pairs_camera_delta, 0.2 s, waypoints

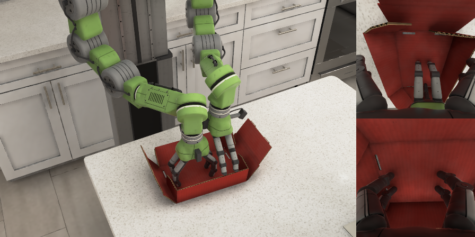R 45 168 1209, 4 77 64, 94 -25 24, 88, tips 18 -52 146, 18 52 146, -18 52 146, -18 -52 146. L 111 99 1220, -3 79 62, 35 59 -73, 126, tips 18 101 127, 18 -103 129, -18 -102 129, -18 102 129. Base. Camera 923, -3 -77 -64

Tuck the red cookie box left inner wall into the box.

R: position x=-1 y=+10 z=+10 rotation rx=+0.6 ry=+0.2 rz=-0.2 grip=+3 thumb thumb_x=+0 thumb_y=+0 thumb_z=+0 index index_x=+0 index_y=+3 index_z=+1 middle middle_x=+0 middle_y=+0 middle_z=+0 ring ring_x=+0 ring_y=+7 ring_z=+1 | L: position x=-2 y=+3 z=+13 rotation rx=-5.7 ry=+1.4 rz=-1.4 thumb thumb_x=+0 thumb_y=+1 thumb_z=+0 index index_x=+0 index_y=+0 index_z=+0 middle middle_x=+0 middle_y=+0 middle_z=+0 ring ring_x=+0 ring_y=+1 ring_z=-1 | base forward=+1 left=+0 turn_left=+0.0
